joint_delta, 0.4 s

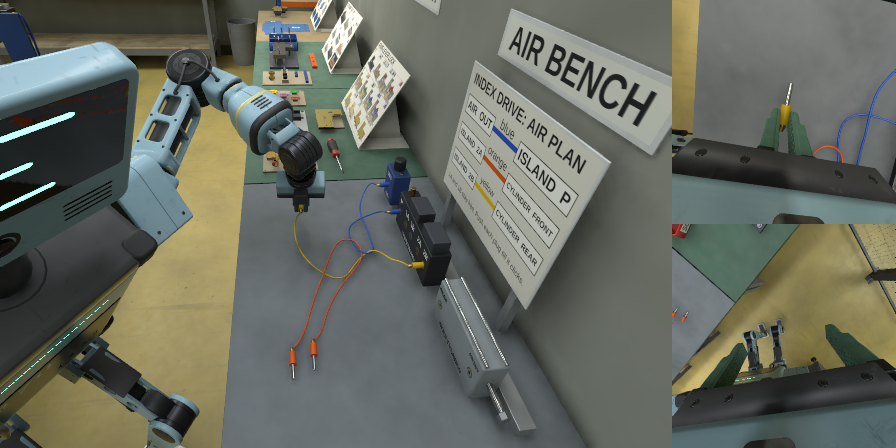R joints 19 146 51 85 143 -108 38, 426 -259 377, 0 0 -100, 0 -100 0, 110. L joints 63 124 -34 127 99 -86 135, 287 552 80, -17 30 -94, 89 45 -1, 12. Torso joints 264. Base. Camera 653 -138 672, -28 72 -64, 92 39 4

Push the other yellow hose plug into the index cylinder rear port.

L345397726493454448448488 B500500500
